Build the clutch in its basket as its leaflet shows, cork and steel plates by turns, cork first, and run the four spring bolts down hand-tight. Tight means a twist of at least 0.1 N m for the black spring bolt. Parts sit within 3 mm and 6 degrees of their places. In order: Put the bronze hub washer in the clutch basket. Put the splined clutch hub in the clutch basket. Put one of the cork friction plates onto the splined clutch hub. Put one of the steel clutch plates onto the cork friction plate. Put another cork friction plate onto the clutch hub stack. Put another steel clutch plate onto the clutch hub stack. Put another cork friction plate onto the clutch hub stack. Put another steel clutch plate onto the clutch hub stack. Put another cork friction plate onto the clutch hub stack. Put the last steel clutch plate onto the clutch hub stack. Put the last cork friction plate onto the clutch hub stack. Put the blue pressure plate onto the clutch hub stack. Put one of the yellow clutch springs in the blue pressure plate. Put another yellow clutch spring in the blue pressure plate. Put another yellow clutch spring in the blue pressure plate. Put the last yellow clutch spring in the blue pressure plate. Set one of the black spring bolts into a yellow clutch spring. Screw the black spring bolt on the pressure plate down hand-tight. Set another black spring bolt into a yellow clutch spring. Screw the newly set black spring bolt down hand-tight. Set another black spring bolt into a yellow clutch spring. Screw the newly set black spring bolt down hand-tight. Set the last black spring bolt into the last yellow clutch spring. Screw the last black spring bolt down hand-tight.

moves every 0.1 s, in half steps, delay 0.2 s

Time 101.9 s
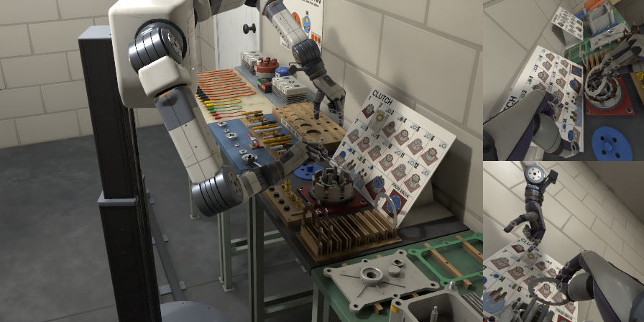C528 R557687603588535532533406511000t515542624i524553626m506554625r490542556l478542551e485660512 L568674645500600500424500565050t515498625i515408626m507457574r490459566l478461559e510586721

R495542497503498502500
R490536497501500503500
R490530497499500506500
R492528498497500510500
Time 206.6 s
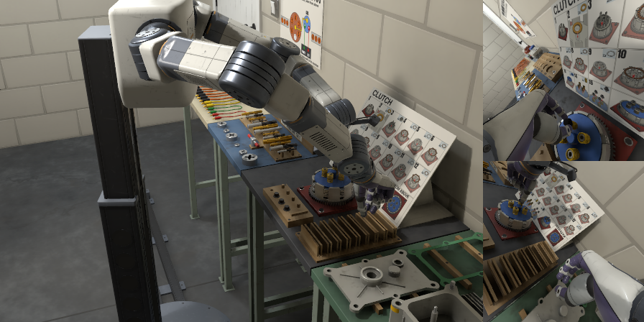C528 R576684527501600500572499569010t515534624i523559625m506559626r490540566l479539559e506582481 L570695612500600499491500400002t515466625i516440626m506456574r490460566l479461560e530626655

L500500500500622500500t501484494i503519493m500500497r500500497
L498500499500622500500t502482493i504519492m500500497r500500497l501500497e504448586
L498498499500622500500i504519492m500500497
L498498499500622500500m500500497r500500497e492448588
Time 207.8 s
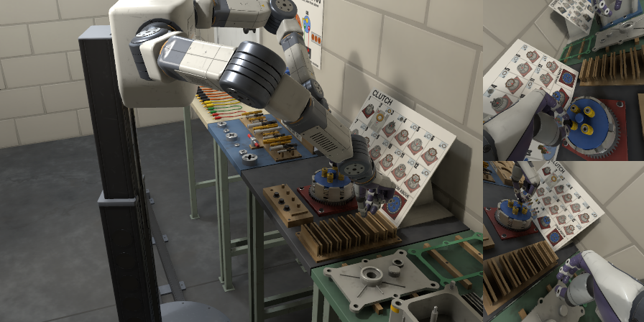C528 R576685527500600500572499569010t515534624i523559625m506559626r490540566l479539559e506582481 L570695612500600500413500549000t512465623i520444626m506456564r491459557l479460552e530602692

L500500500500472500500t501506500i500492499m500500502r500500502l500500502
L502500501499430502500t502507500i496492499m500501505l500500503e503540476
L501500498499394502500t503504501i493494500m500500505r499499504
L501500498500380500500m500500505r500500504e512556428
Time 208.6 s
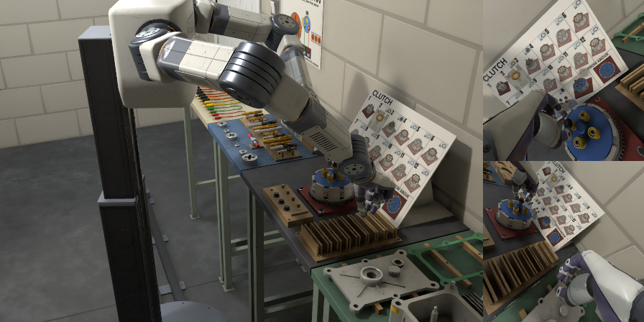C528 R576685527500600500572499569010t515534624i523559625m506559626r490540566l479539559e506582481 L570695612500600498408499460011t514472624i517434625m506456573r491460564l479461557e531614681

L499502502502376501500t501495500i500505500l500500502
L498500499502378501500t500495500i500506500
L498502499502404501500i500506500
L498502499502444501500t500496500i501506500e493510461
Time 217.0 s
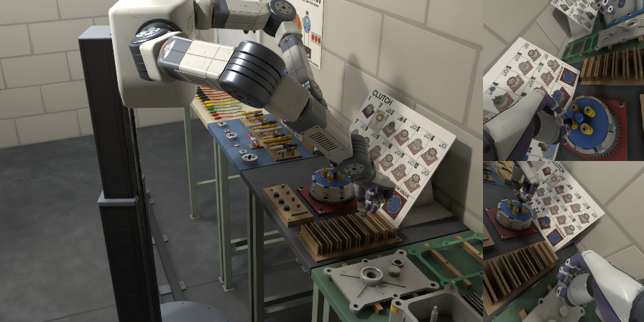C528 R576685528500600500572499569010t515534624i523559625m506559626r490540566l479539559e506582481 L570695612501600501412500548001t515464624i516441626m506456567r490460559l479461553e530605693

L500500500499496502500t499503500i499497500
L500500500t500504500i499495500r500500501
Lt500507500i499494500m500500502r500500502l500500503
L501500498500500500500t500505500r500499503l500500503
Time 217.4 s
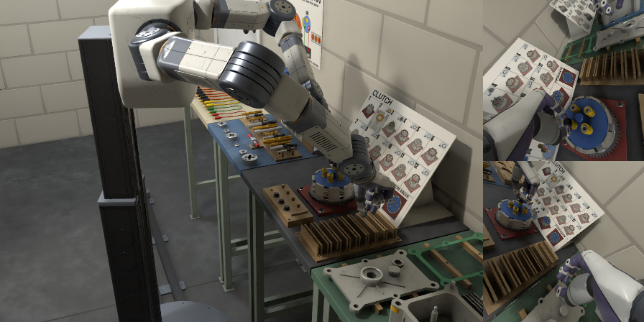C528 R576684527501600500572499569010t515534624i523559625m506559626r490540566l479539559e506582481 L570695612500600500412500547004t515466624i515439626m506456568r490460560l479461554e529604693

Li500498500m500500502r500500504l500500503
Lm500500502r500499503l500500503
L500500500500492500500m500500502r500500502
L500500500500454500500m500500502r500500502e501524487
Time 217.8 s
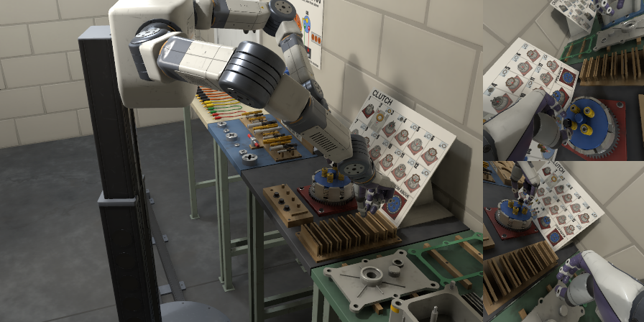C528 R576685527501600500572499569010t515534624i523559625m506559626r490540566l479539559e506582481 L570695612500600500412500547012t514472624i515434626m506456570r490460563l478461557e530604693

L500500500500412500500m500500502l501500501
L500500500500386500500e509558438
L500500500500378500500m500500502
L501500498501376498500e509552410
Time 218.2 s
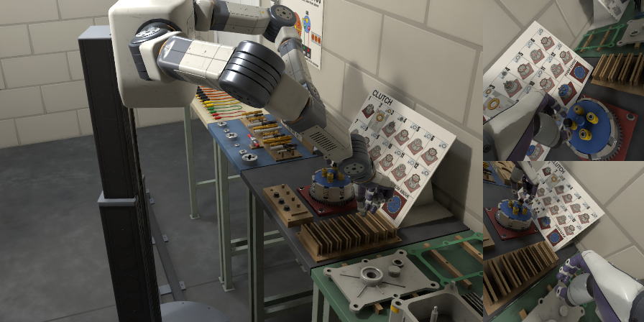C528 R576684528501600500572499569010t515534624i523559625m506559626r490540566l479539559e506582481 L570695612500600500402500521012t514472624i515434626m507456572r490460565l478461559e530609690

L500500500502378501500m500501501
L500500500502378501500e501544405
L500500500502376501500t501495500i501507500
L498500499502378501500
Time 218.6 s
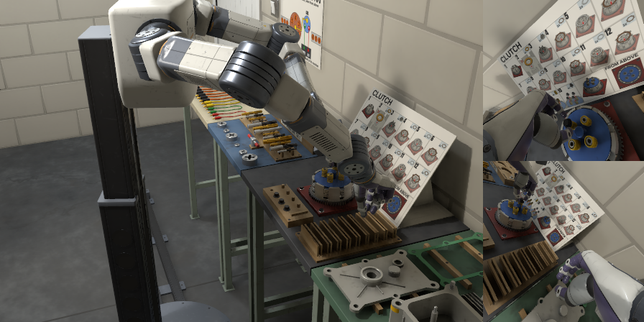C528 R576685527501600500572499569010t515534624i523559625m506559626r490540566l479539559e506581481 L570695612500600499425499434012t514472624i515434626m507456574r490460566l479461559e531620675

L498500499502384501500t500495500i500507500e488530418
L498502499502424501500t500495500i500503499
L498500499500466500500t500499500i500504499
L498500499500492500500t501493498i502511497m500500499r500500499l500500499
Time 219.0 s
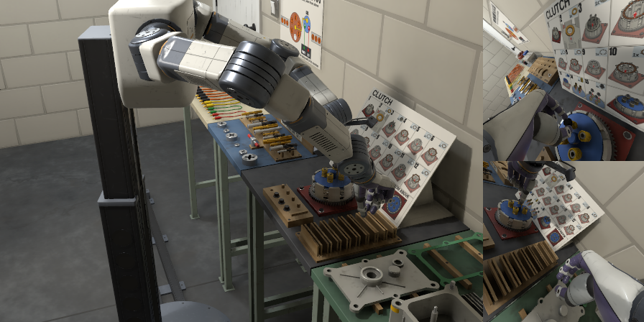C528 R576685527501600500572499569010t515534624i523559625m506559626r490540566l479539559e506582481 L570695612500600499495499400004t515467624i515440626m507457574r490460566l479461559e529627658

L500500500500506500500t501487495i503518494m500500497r500500497l500500498
L501500498501548498500t502482493i504521492l501500497
L501500498501590498500i503519492m500500497r500500497e511476560
L500500500500618500500i503520492m500500497r500500497l501499497
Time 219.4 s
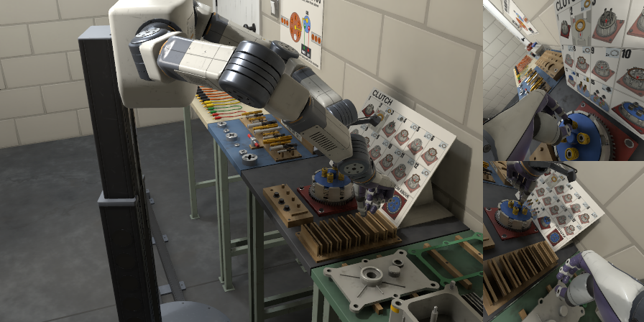C528 R576684528501600500572499569010t515534624i523559625m506559626r490540566l479539559e506582481 L570695612500600499498499400001t515465624i516442626m507457572r490460564l479461558e529628655

L500500500500624500500m500500497
L498500499500622500500m500500497r500500497l500500498e505454589
L499500497500622500500m500500497r500500497l500500498
L499500497500620500500t502484494m500500497l500500498e496446589
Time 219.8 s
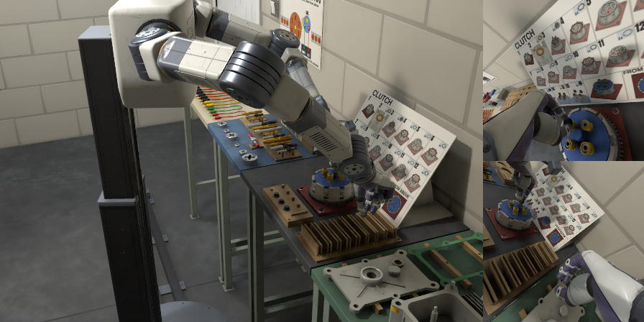C528 R576684527501600500572499569010t515534624i523559625m506559626r490540566l479539559e506582481 L570695612500600500428500430000t515465624i516442626m507457569r490460561l479460555e531623668

L499500497500620500500i503518493m500500497r499499497l500499498
L498500499499622502500m500500497e489444577
L497500498499616502500t503484495m500499498l500499499
L498498499497578501500
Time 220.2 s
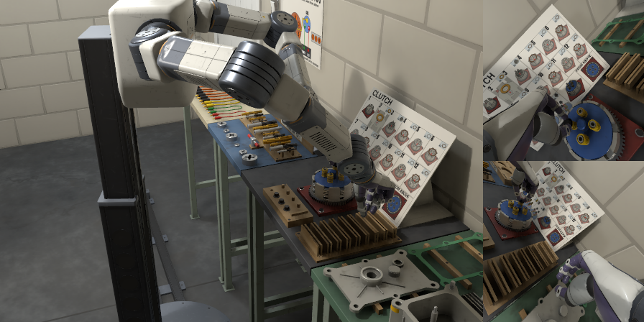C528 R576684527501600500572499569010t515534624i523559625m506559626r490540566l479539559e506582481 L570695612500600501400500505000t515465624i517442626m507456565r490459558l479460552e530613685

Lt502488496i501514495r500499499
Lt500496499i500505499r500499500
L498500496t500501500i500499500m500501501r500501500e503496495
L498500499500496500500t500503500i500497500r500501500
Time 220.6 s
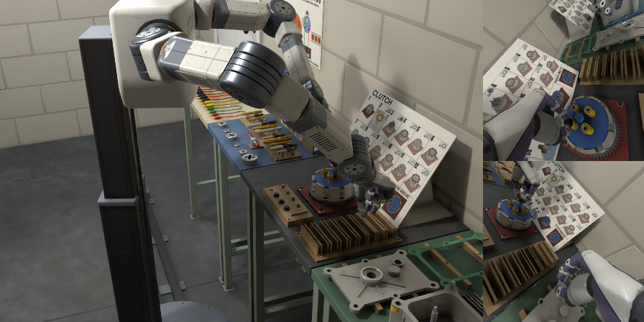C528 R576685527500600500572499569010t515534624i523559625m506559626r490540566l479539559e506582481 L570695612500600500413500549001t515465624i516442626m507456563r490458557l478459552e529605694

L498500499500490500500t500505500i500496500
L500502500500452500500t501507500i500493499m500501503r500500503l500501504
L503500499499410502500t501504500i499495499m500500507r500501504l500501503e505548461
L501500498500386500500t501502500i499497499r500498505
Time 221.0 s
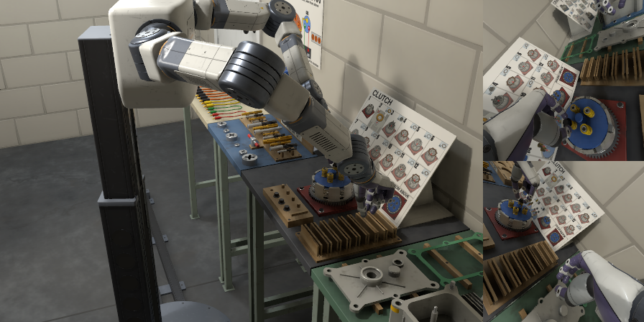C528 R576684527501600500572499569010t515534624i523559625m506559626r490540566l479539559e506582481 L570695612500600500410500543006t514468624i516438626m507457564r490459557l478459552e529605693

L501498498500378500500i499500500m499499506r500500505l501501504e513550419
L498502499502376501500m499500502r500500504
L500500500502378501500m500500502r500501503l500500504e505548405
L500502500502378501500m500500502r500500502l500500502
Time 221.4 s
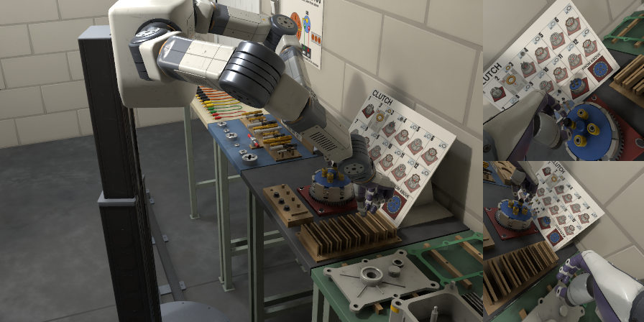C528 R576684527501600500572499569010t515534624i523559625m506559626r490540566l479539559e506582481 L570695612500600499405499470011t515472624i515434625m506457572r490459563l479461557e530615683

L500500500503378499500t500496500i500505500
L499502502502376501500r500500501e491538409
L497500501502384501500i500505500
L498500499502422501500t500497500i500506500
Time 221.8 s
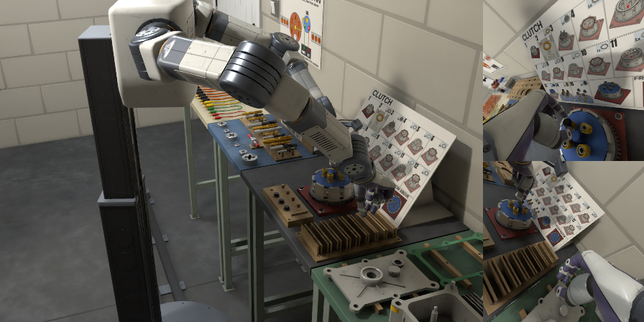C528 R576684527501600500572499569010t515534624i523559625m506559626r490540566l479539559e506582481 L570695612500600499458499409008t515470624i515436626m506457574r490459566l479461559e530625666

L498500499502466501500t500497500
L499502502500492500500t500497500i500501499
L499500502500506500500i501503499
L500500500500546500500t501494498i502510497m500500499r500500499
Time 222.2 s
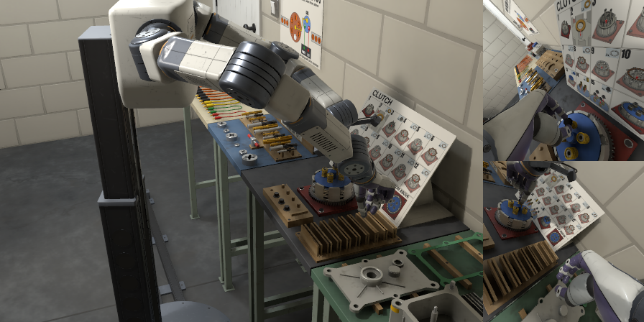C528 R576685527500600500572499569010t515534624i523559625m506559626r490540566l479539559e506582481 L570695612500600500502500400003t515466624i515440626m506457574r490460566l479461559e529629654

L503500499500590500500t501487495i503517494m500500497r500500497l501500498e511476560
L500500500500618500500t502482493i504522491
L500500500500624500500m500500497r500500497l501500497e511454591
L501500498498624499500m500500497r500500497l501500497
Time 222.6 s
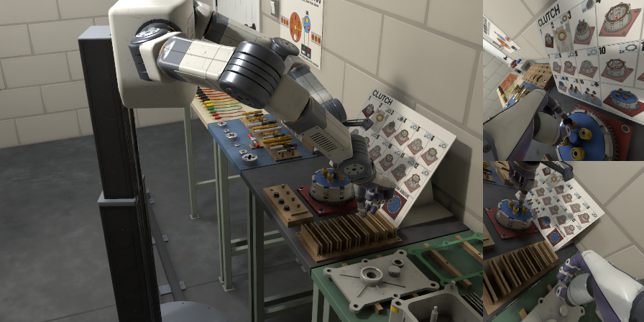C528 R576685527501600500572499569010t515534624i523559625m506559626r490540566l479539559e506582481 L570695612500600500464500407001t515465624i516442626m506456572r490460564l479461558e530627660

L502498497500622500500t506483494m500500497e502448590
L500498496500620500500t509483494i493517492m500500497r500500497l500500498
L499498497500620500500t511483494i493517492m500500497r500500497l500500498e491446585
L498498496498622499500t513483494i493517492m500500497l500500498
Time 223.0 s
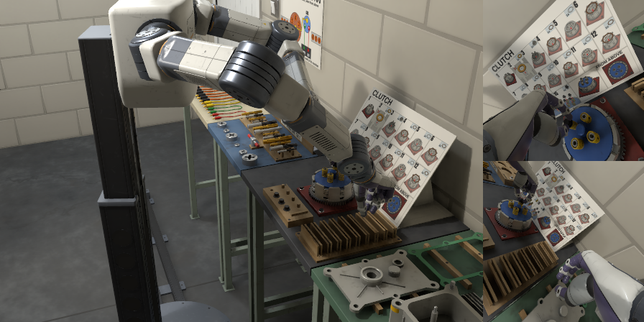C528 R576684528501600500572499569010t515534624i523559625m506559626r490540566l479539559e506582481 L570695612500600500406500465000t510463623i527447624m506456569r490460561l480461555e531618677

L502498504498616499500t506487496i494510496m500500497r500499497l500499498e490442559
L506498506498574499500t504490497i498505498m500500497
L509500505498532499500t505492497i500504498
R503502499499500502500 L509502505500504500500t505496499i499499500m500500501r500500502l500500501
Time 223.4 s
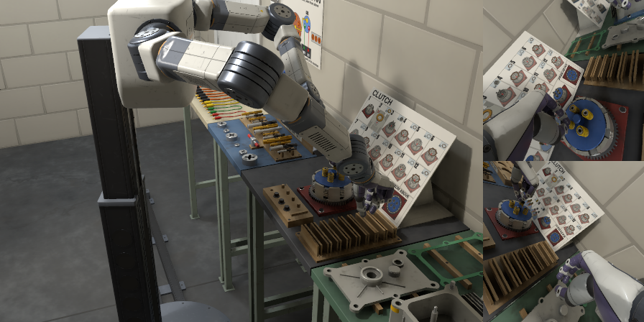C528 R575684527501600500572499569010t515534624i523559625m506559626r490540566l479539559e506582481 L569695611500600500410500543000t511460622i519455622m506456565r490459558l479460553e529608692

Lt506505501i498487503m500500506r500501504
R502500501 L509502505500494500500t505510502i497480504m500499508r500501508l500500504
Lt505510502i497479504m500499507l500501504
Lt502507501i496479504m500500505
